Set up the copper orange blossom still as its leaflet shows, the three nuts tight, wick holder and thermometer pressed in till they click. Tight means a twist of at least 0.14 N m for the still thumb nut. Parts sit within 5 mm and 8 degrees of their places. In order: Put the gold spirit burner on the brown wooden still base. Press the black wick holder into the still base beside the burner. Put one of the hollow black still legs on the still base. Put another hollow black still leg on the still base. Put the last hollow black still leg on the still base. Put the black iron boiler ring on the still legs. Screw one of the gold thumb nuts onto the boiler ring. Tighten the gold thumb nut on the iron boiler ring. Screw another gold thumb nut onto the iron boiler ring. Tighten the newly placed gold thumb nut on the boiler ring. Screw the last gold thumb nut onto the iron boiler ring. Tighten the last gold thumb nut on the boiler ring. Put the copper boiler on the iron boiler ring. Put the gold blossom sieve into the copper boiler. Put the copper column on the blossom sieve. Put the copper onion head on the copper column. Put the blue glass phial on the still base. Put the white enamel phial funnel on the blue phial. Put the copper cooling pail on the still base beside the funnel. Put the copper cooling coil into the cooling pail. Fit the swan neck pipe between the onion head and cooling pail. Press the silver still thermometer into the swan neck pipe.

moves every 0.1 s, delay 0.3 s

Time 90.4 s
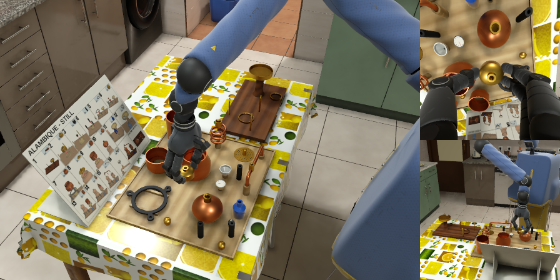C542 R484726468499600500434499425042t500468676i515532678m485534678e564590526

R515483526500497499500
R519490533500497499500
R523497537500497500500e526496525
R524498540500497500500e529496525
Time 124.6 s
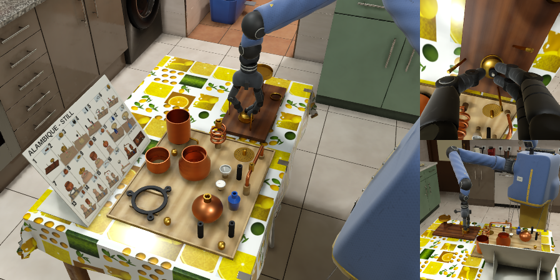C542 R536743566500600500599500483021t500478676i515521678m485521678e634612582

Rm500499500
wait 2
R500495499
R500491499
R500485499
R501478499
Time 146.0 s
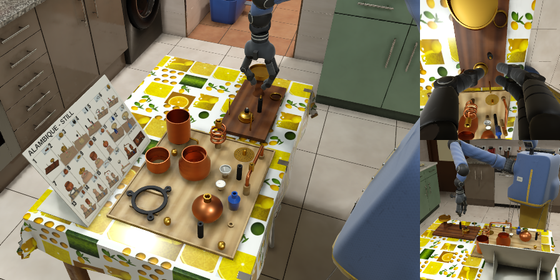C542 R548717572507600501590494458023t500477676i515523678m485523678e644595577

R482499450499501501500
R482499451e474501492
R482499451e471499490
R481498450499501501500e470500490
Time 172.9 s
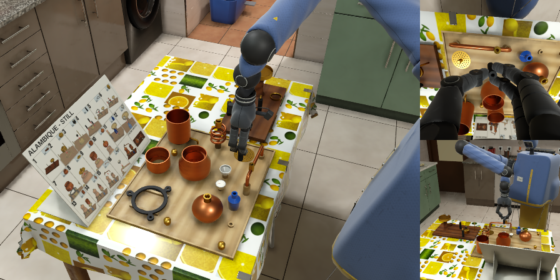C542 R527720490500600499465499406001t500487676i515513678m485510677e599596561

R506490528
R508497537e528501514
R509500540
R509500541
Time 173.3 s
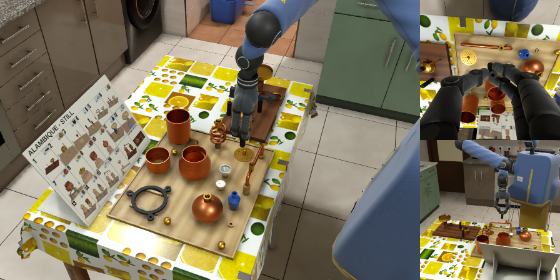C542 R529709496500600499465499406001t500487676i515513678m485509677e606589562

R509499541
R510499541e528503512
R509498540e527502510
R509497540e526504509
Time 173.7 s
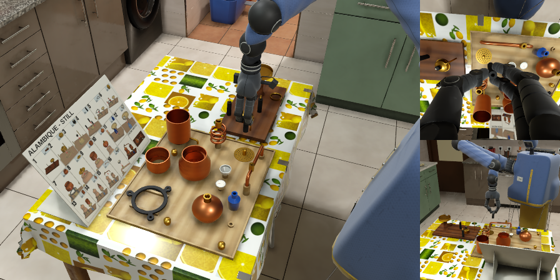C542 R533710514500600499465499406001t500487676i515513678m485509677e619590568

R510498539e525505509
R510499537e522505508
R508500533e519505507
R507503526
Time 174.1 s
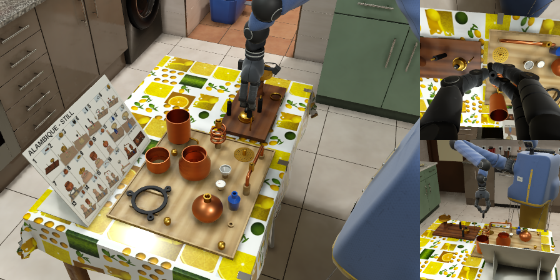C542 R536709531500600499465499406001t500487676i515513678m485509677e632591573

R505507517
R503511509
R501514503
R500513501
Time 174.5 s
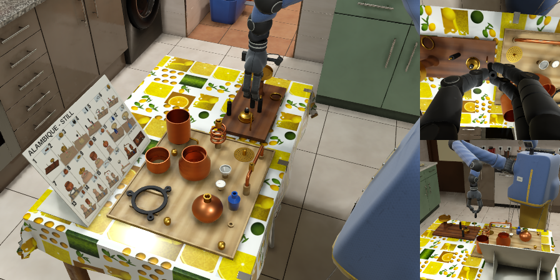C542 R541711547500600499465499406001t500487676i515513678m485509677e640593576

R500509500
R500504498
hold
R500499498
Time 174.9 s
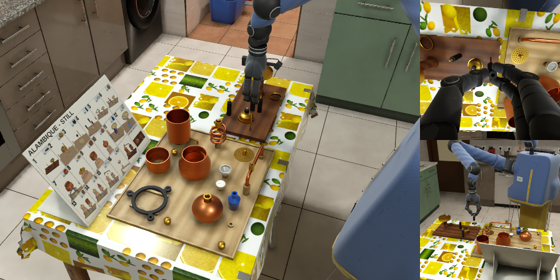C542 R541717549500600499465499406001t500487676i515513678m485509677e640597578

hold
hold
R500500499499500501500i500489495m500496498
R501502500498500501500
R501503501497500501500
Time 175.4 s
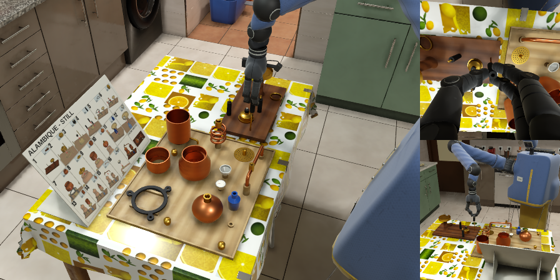C542 R541718549500600499465499406001t500487676i515513678m485509677e640598578

R500503500496500501500
hold
hold
hold
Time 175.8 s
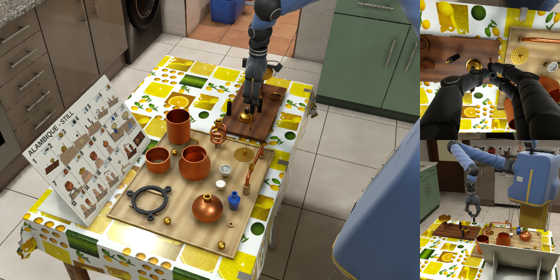C542 R541720550499600496465496406001t500487676i515513677m485510677e642600579

hold
R500500499
R499502500
R499502499
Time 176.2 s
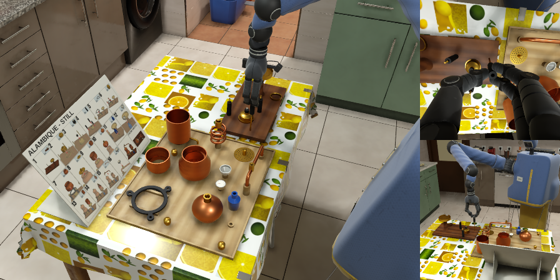C542 R541720550498600494465494406001t500487676i515513677m485510677e643601580

R500502498
R500502498e499501501
R500502499e499501500
R500502498
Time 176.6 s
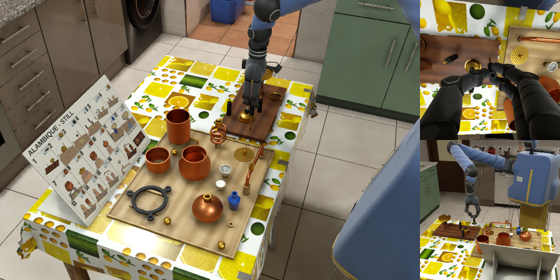C542 R541722550499600494465494406001t500487676i515513677m485510677e643602580

R500502498
hold
hold
hold
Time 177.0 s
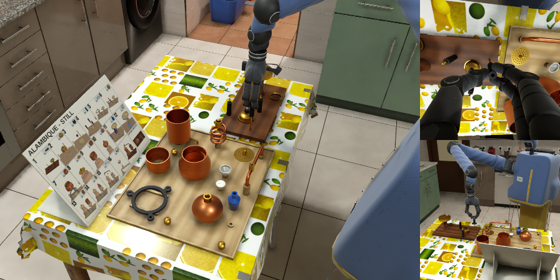C542 R541723550499600494465494406001t500487676i515513677m485510677e642602580

R500501499
R500505499
R500509498
R500511498
R500511498
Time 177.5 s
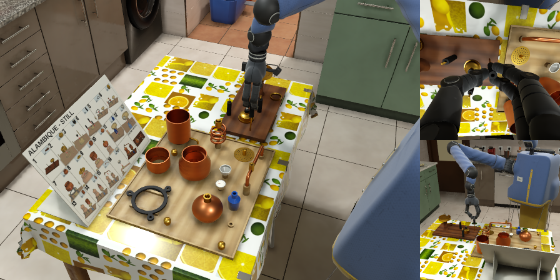C542 R541724550499600494465494406001t500487676i515513677m485510677e642603580

R500511499
R500511499
R500512499
R500511499e498507502
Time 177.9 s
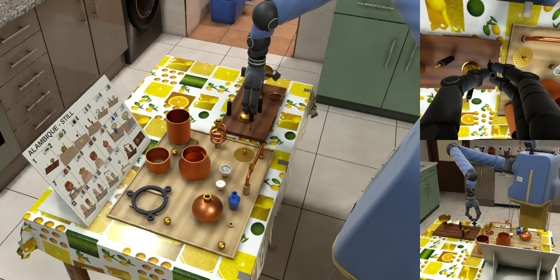C542 R541730550499600494465494406001t500487676i515513677m485510677e641606581

R501511499e498506502
R500511499e498508503
R500511499e498510503
R500509499e499509502
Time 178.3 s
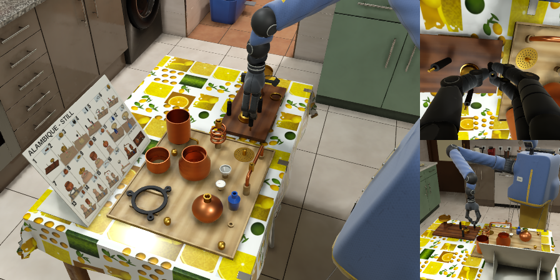C542 R541736550499600494465494406001t500487676i515513677m485510677e639609582

R500506499i500489495m500497499e499507501
R500502498e500504501
R500500498
R500499499
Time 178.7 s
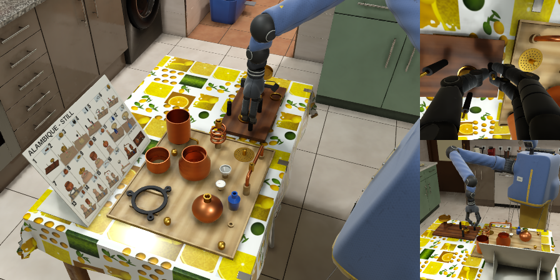C542 R541740550499600494465494406001t500487676i515513677m485509677e638612583

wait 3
Rt500504499i500494498m500498500
Rt500499500i500499500m500499500
Rt500498500i500501500m500501500
Rt500498500i500503500m500503500
Rt500497500i500504500m500505500
Rt500493500i500507500m500510500
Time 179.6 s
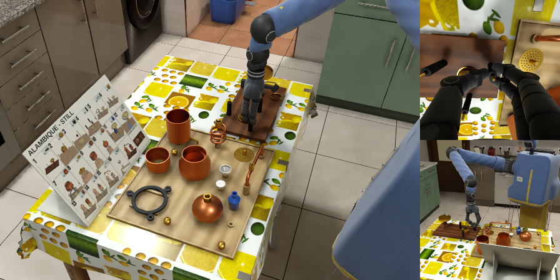C542 R541741550498600494465494406003t500486676i515514678m485510677e638612583

Ri500508500m500512501
Rt500495500i500507500m500511501
Ri500501501m500504501
Ri500499500m500499500
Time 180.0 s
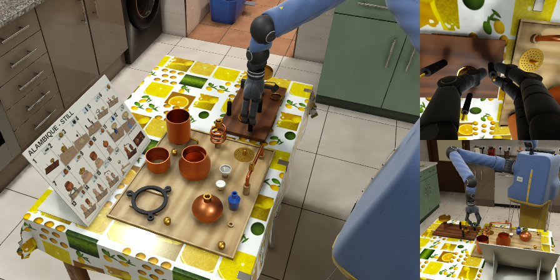C542 R541741550498600494465494407012t500482676i515518678m485514677e638613583

Ri500498500m500498500
Rt500499501
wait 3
R500496499
R500493499
R500488499
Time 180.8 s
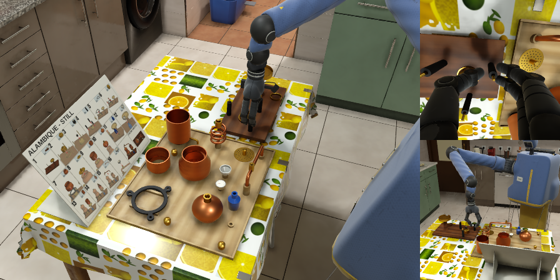C542 R541741550498600494465494406023t500476677i515522678m485522678e638613583

R499483499
R499477499
R500474498e505487497
R500473498e504486496
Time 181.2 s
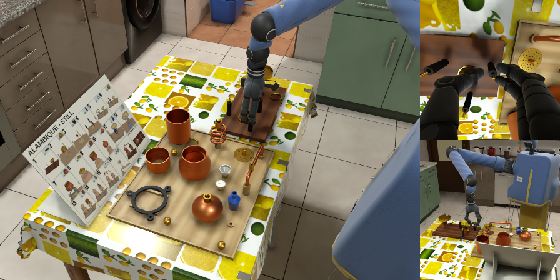C542 R541739550498600494465494407023t500476677i515522678m485522678e639611582

R499473498e504487496
R499477498e503490497
R499481498e502492497
R500487498
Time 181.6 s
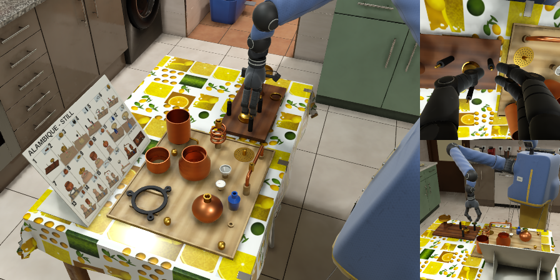C542 R541728550498600494465494406023t500476677i515522678m485522678e641605581

R500492498
R499495498
hold
hold
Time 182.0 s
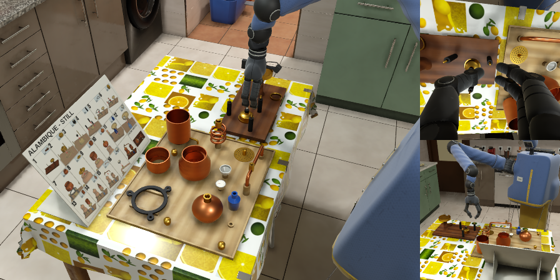C542 R541721549498600494465494407023t500476677i515522678m485522678e642601579

hold
R498497497t500492500i500508500m500508500
R496494494t500484500i500516500m500517500
R492491489t500477500i500523500m500524500
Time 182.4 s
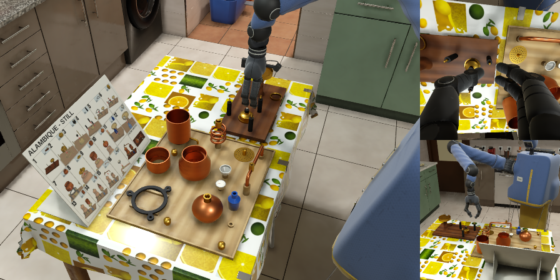C542 R540720549498600494465494406023t500476677i515522678m485522678e642600579

R487489484t500475499i500526500m500526500
R481487479t500474500i500527500m500527500
R476486474t500476500i500527500m500527500e473492490
R471489470500501500500t500476500i500523500m500523500e467492488
